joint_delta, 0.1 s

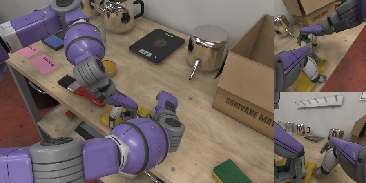R joints 131 8 -134 55 -153 -44 -73, 611 111 929, -25 55 -80, 50 78 38, 39, tips 16 10 125, 15 84 125, 7 44 74, -10 40 66. L joints 131 36 -99 116 67 -75 110, 508 32 924, -11 -33 -94, -93 -31 22, 32, tips 15 -14 125, 15 -79 125, 6 -44 74, -10 -40 66. Torso joints 356. Camera 515 -460 1572, 5 71 -70, 100 -8 -1

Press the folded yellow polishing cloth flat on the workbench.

R499500501497500499498504t497496499i500500500m499500500r500500500 L502500503499506499496499t500500500i500501500m500500500r500500500
